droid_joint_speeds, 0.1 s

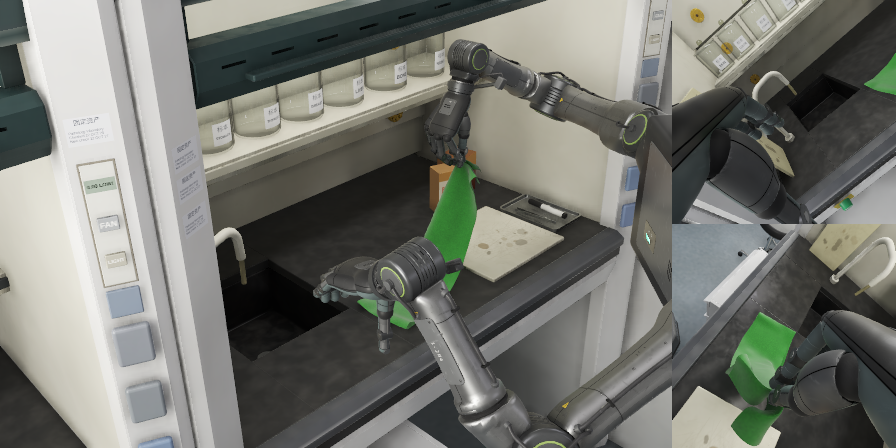R joints 30 78 116 97 -99 -6, 477 -470 333, -20 -20 -96, 67 69 -28, 0, tips 18 46 150, 25 61 150, 4 60 150, -15 58 145, -33 60 130. L joints 50 32 103 68 -96 -12, 686 203 344, 15 -20 -97, -55 80 -25, 114, tips 18 13 147, 25 -124 148, 5 -125 149, -15 -125 145, -33 -123 122. Torso joints 797. Camera 622 1296 1117, 8 -88 -47, -100 -7 -5

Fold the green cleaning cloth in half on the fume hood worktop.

[-0.18, 0.01, 0.04, -0.10, -0.20, -0.06, 1.00, 0.000, 0.000, 0.000, -0.003, -0.009, -0.004, 0.000, 0.000, 0.000, 0.000, 0.000, 0.000, 0.000, 0.000, 0.000, 0.00, 0.00, 0.00, 0.00, 0.00, 0.00, 0.00, 0.000, 0.000, 0.000, 0.000, 0.000, 0.000, 0.000, 0.000, 0.000, 0.000, 0.000, 0.000, 0.000, 0.000, 0.000, 0.000]
